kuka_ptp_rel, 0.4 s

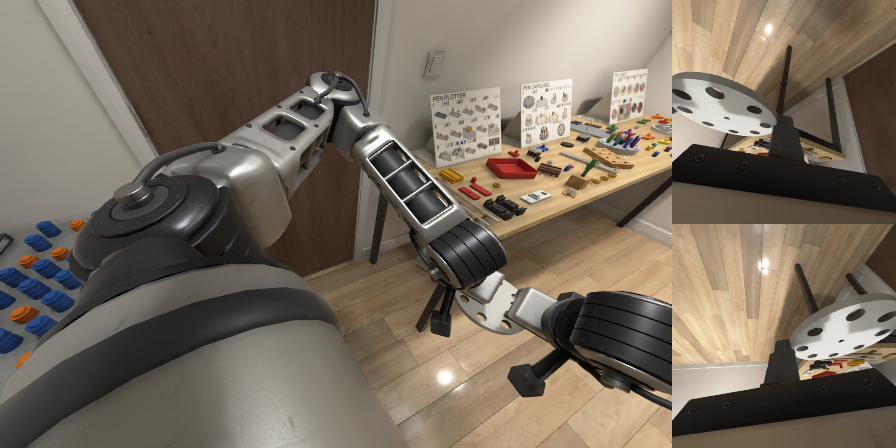R joints 99 11 -112 110 -125 67 -84, 447 35 904, 54 14 -83, -26 96 0, 0. L joints 98 42 -115 133 -131 85 -66, 407 169 904, 53 16 -83, -28 96 1, 0. Torso joints 393. Base. Head 58 42. Camera 84 71 1272, 39 63 -67, 85 -53 0

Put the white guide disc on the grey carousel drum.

R: PTP_REL {A1 -0.02, A2 -0.01, A3 -0.01, A4 -0.07, A5 0.02, A6 -0.04, A7 -0.05}
R: GRIP(0.4)
L: PTP_REL {A1 -0.01, A2 0.01, A3 -0.01, A4 -0.06, A5 0.00, A6 -0.05, A7 -0.04}
L: GRIP(0.4)
SET_base({forward 15.0, left 0.0, turn_left -0.30})
